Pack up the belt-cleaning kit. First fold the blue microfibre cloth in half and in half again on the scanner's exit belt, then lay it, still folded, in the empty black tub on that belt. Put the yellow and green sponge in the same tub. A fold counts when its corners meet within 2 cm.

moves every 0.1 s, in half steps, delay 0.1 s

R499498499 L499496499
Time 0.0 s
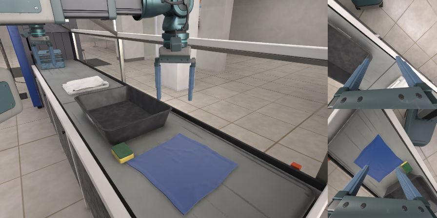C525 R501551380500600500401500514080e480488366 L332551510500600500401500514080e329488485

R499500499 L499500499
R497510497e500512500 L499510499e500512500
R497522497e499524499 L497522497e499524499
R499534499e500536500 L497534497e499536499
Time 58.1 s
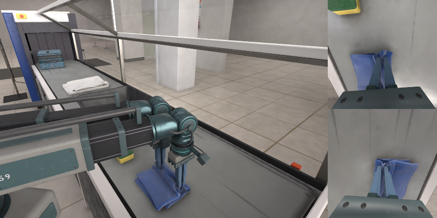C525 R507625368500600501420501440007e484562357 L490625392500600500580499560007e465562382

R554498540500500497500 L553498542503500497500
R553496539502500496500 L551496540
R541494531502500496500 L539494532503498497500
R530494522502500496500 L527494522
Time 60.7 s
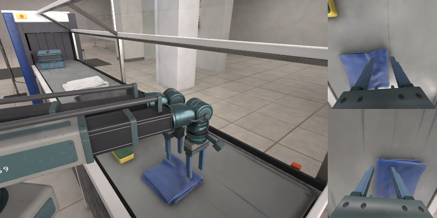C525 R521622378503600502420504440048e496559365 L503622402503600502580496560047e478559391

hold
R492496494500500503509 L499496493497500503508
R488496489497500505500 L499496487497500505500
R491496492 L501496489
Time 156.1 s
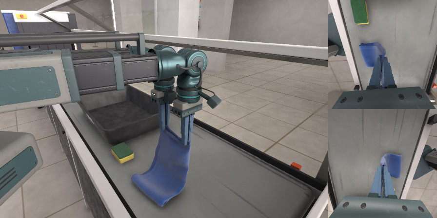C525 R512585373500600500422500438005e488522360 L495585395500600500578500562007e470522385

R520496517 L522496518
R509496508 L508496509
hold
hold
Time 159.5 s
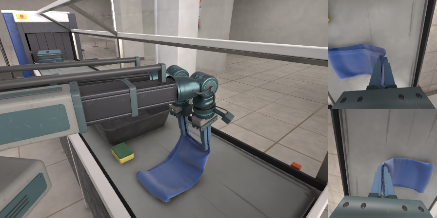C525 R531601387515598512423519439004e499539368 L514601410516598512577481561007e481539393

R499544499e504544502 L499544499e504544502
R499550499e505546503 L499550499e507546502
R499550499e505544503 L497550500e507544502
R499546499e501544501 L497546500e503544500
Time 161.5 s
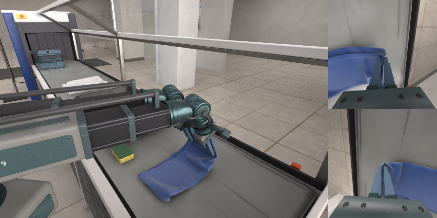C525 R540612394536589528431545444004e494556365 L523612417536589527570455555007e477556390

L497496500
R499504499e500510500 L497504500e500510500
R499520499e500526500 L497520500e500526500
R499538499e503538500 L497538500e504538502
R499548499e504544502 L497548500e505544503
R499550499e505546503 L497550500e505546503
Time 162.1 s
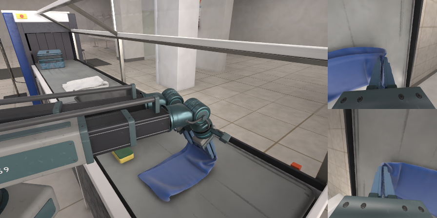C525 R540617394536589527430545444004e495560365 L523617417536589527570455555007e477560390

R499546499e501544501 L497546500e504544502
R499536499e495544497 L499536499e497544497
R499520499e495528497 L499520499e497528497
hold
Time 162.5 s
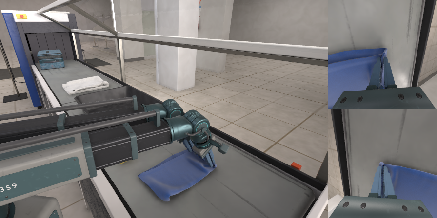C525 R540627394536589527430545444004e495570365 L523627417536589527570455556007e477570390

R499494499
hold
hold
R524496519 L523496520
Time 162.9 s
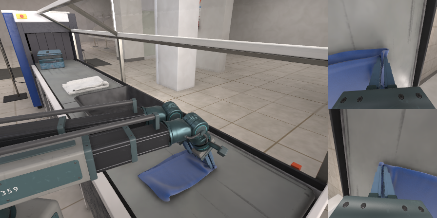C525 R540628394536589528431545444004e494571365 L523627417537589527570454555007e477571390

R546496534 L545496535
R538498528 L536498529
hold
hold
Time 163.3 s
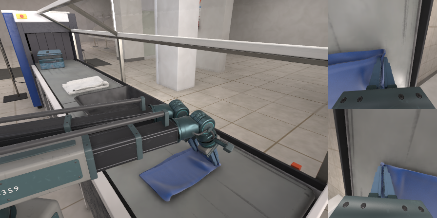C525 R546628399536589527430545444004e501571370 L529628422536589527570455555007e483571395

hold
R500494500501500499526 L500494500501500499523
R503494500 L501494501
R504492502500500497500 L503494503
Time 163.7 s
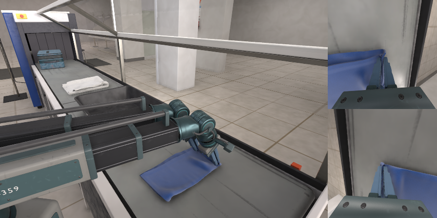C525 R546628399536589528431546444004e501571369 L529627422537589527570454555007e483571394

R507492505502500496500 L505492506503500497500
R505492506 L507490505
R505492506503500497500 L507490505502500496500
hold
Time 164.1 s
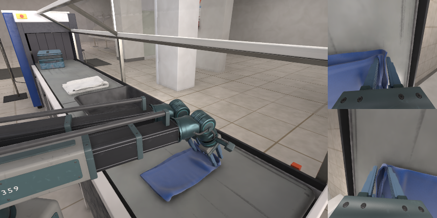C525 R548627400538588529431547445030e501571370 L530627423538588529569453555029e483571395

hold
hold
hold
hold
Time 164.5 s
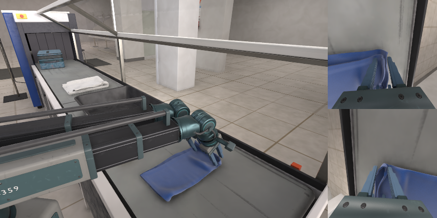C525 R548627400538588529432548445030e501571370 L531626423539587529568452555030e483571395

L501496499
hold
hold
L499496499501500499500
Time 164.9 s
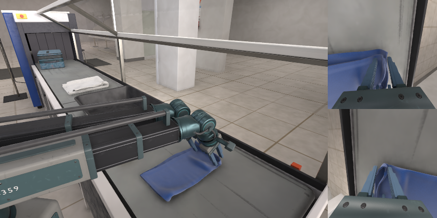C525 R548627400538588529432548445030e501571370 L531626423539588529568452555030e484571395

hold
R500494500 L499494499
R500484500e501490501 L499486499e501490499
R499470499e500474500 L499470499e501474499
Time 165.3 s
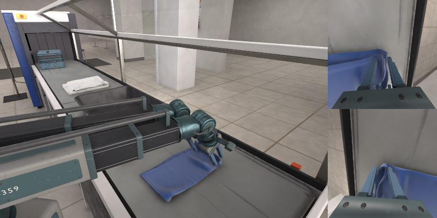C525 R548626401539587530432549445030e501571370 L531626423539587529568451554030e484571395

R499454499e499462499 L497454500e500462497
R499442499e496456498 L497442500e497456497
R499436499e493454495 L497436500e495454494
R497438497e495456497 L499440499e499456496
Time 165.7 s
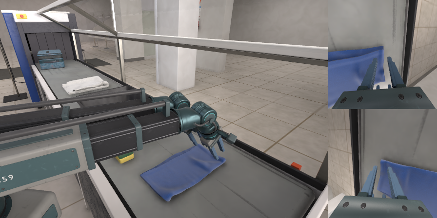C525 R548618401539587530432550446030e501564370 L531617423540587530568450554030e483564394

R497442497e499456499 L499442499e501456499
R499448499e503456503 L499450499e507456502
R499462501e508464506 L499464499e510464505
hold
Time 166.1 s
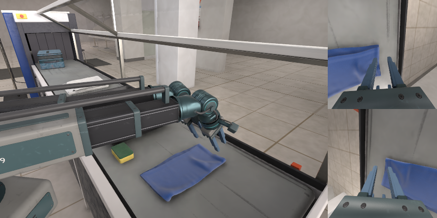C525 R548608400539587530432549445030e501554369 L531608423540587530568451554030e483554394

R499494499
L497498500
hold
hold
R473508478492500509522 L473508478492500509522
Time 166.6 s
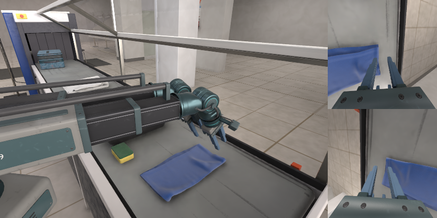C525 R548607400539587530432549445030e501552370 L531607423539587529568451554030e483552395

R449518460485500519500 L449520457486500520500
R438520451481500524500 L439520449481500524500
R437518449481500524500 L438518451481500524500
R438516451481500524500 L439516452481500524500
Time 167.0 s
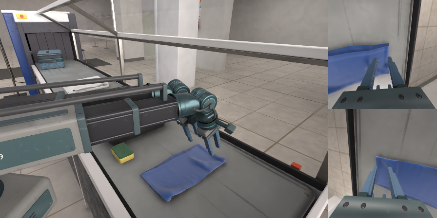C525 R540611394528593522427536441034e499552368 L523611416529593521573464558038e482552393

R438512451481500524500 L439514449481500524500
R441508451480500526500 L438510451481500524500
R442504452481500524500 L441504454481500524500
R453500462485500519500 L451500463486500520500
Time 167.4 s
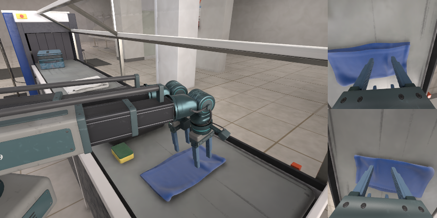C525 R527614383511599508423514438052e497552366 L510614406511599508578486561052e479552391

R466498474491500514500 L466498474491500514500
R481496487495500507500 L482496486495500507500
hold
L499496499499500501500
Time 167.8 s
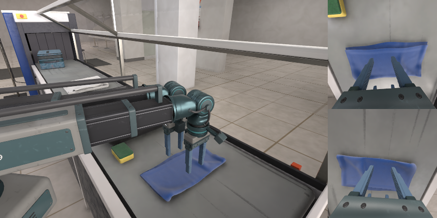C525 R520615377501600501422501438052e496552365 L503615400501600501578499562052e479552390

hold
hold
hold
hold
R512496519508504506508 L509496516500502500508
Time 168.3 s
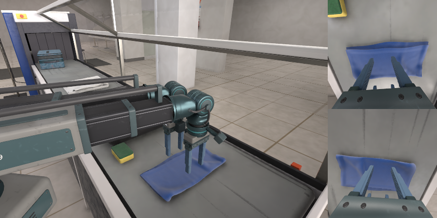C525 R520615377500600500422501437052e496552365 L503615400500600500578500562052e479552390

R522494534513506512500 L518496529500506500500
R520496525511504509500 L514496525
R505494509 L504496507
hold
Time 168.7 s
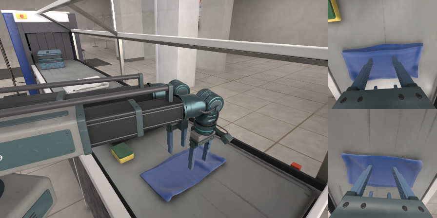C525 R523615382495600507420500440060e503552366 L506615405500600500580500560060e482552394

hold
R499496499
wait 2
R499500499 L499500499
R499512499e503518500 L499512499e501518499
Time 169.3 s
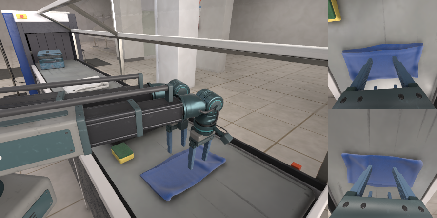C525 R523615382495600507420500440060e503552366 L505615404500600500580500560060e482552394

R499530499e501532501 L499530499e501532499
R499544499e501544501 L499544499e501544499
R499552499e501546501 L499552499e501546499
R497550500e501544501 L497550500e500544500
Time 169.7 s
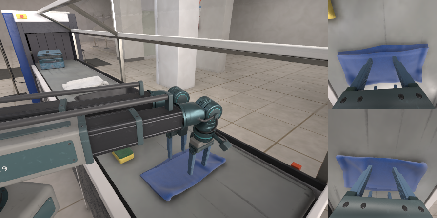C525 R523623382495600507420500440060e503561366 L506624404500600500580500560060e482561394

R497544500e501544501 L497546500e500544500
R499532499e503536500 L497532500e500536500
hold
hold
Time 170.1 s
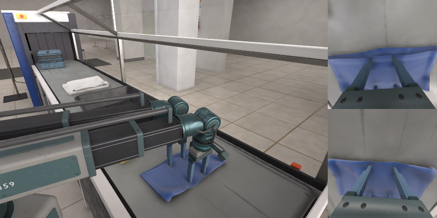C525 R523630382495600508420501440060e503568366 L505630404500600500580500560059e482568394

R500500500 L500500500
hold
hold
R500500500500500500494 L499500499501500499494
hold
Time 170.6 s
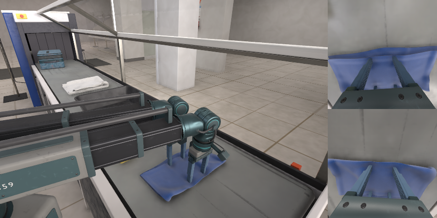C525 R523630382495600508420500440060e503568366 L505630404500600500580500560059e482568394

hold
hold
R500500500500500500494
L501500501500500500494
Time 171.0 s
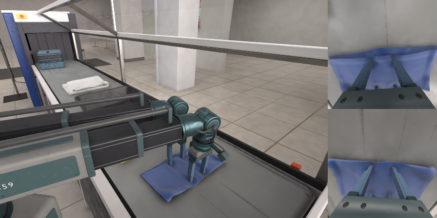C525 R523630382495600507420500440050e503568366 L505630404500600500580500560055e482568394

R500500500500500500494
L501500501501500499494
R500500500500500500494
L501500501499500499494
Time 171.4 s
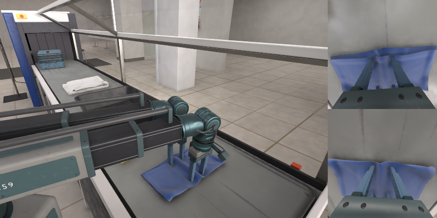C525 R523630382494600507420500440041e504568366 L505630404500600501580500560048e482568394

R500500500500500500494
L501500501501500499494
R501500501499500499494
L501500501500500500494
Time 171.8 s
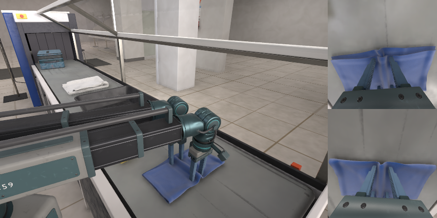C525 R523630382495600507420500440031e503568366 L505630404500600501580500560040e482568394

R500500500500500500494 L501500501
L501500501500500500494
R500500500500500500494
L501500501501500499494
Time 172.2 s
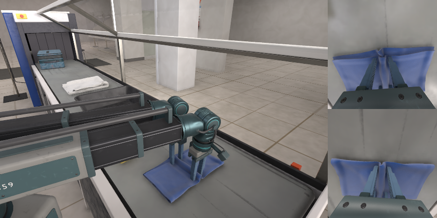C525 R523630382495600507420500440022e503568366 L505630404500600500580500560033e482568394

R501500501500500500494
L500500500500500500494
R500500500500500500494
L501500501500500500494
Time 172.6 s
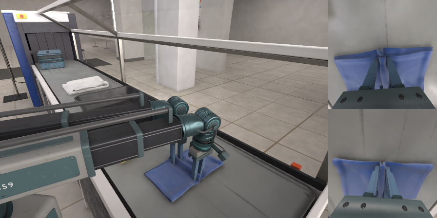C525 R523630382494600507420500440015e504568366 L505630404500600500580500560025e482568394

hold
R501500501500500500495 L501500501501500499494
R501500501500500500495
R500500500500500500504 L500500500500500500494
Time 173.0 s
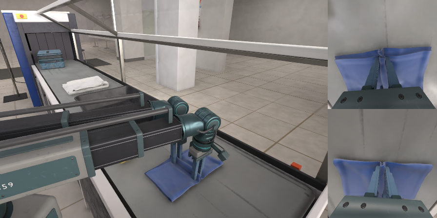C525 R523630382494600507420500440015e504568366 L505630404500600501580499560018e482568394

hold
L501500501499500499495
hold
hold
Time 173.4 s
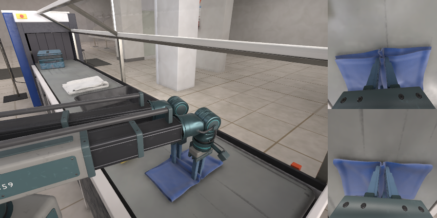C525 R523630382494600507420500440014e504568366 L505630404500600500580500560014e482568394

hold
L501500501500500500495
hold
hold
R501500501500500484500 L501500501508500491500
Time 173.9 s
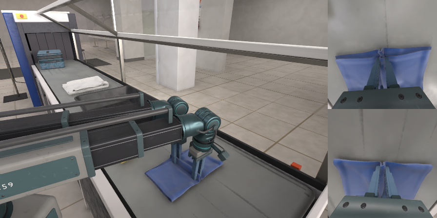C525 R523630382494600507420500440014e504568366 L505630404500600500580500560013e482568394

R504500502500502470500 L503498503515500481496
R505494503508502466500 L507494505519500476504
R511490506515500468504 L511488506522500473500
R517482507520500469500 L515482508522500470504
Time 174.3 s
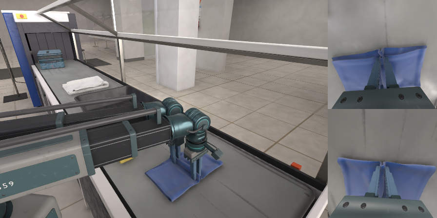C525 R523630382510599509421513441013e494568365 L505630404510599508579487559011e476568390

R518476508523500469504 L518476508523500469500
R517468507522502470500 L518468508522500470504
R518462505522502470504 L517462507522500470500
R522458507522500470500 L519458507523500472500
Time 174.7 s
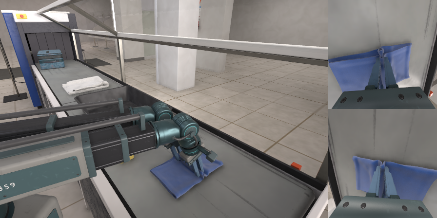C525 R527625384533591525427541446010e482568356 L510625406533591525573459555010e464568380

R524456509522500470504 L524456509523500472500
R525452510522500470500 L526452512523502472500
R528448510523500472500 L528448513523502472500
R531444510523502472500 L529442512522500470500
